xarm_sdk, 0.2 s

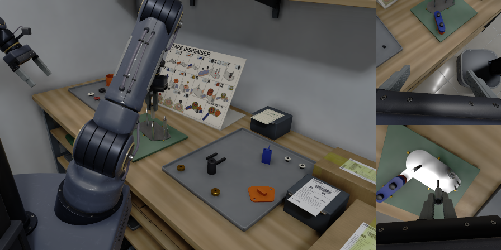R 500 -247 129, 0 0 -100, -25 -97 0, 15. L 538 172 225, -2 -57 -82, -100 4 0, 110. Base. Camera -522 -411 607, 88 3 -47, 3 -100 0
right.set_servo_cartesian([500.4, -246.6, 128.6, 180.0, 0.2, -14.4])
right.set_gripper_position(114)
left.set_servo_cartesian([538.0, 172.2, 225.0, 180.0, -35.0, -92.0])
left.set_gripper_position(850)
base.move(0.0, 0.0, 0.0)

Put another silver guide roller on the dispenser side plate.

right.set_servo_cartesian([500.4, -246.5, 123.9, 180.0, 0.2, -14.5])
right.set_gripper_position(50)
left.set_servo_cartesian([538.1, 172.1, 225.0, 180.0, -35.0, -92.1])
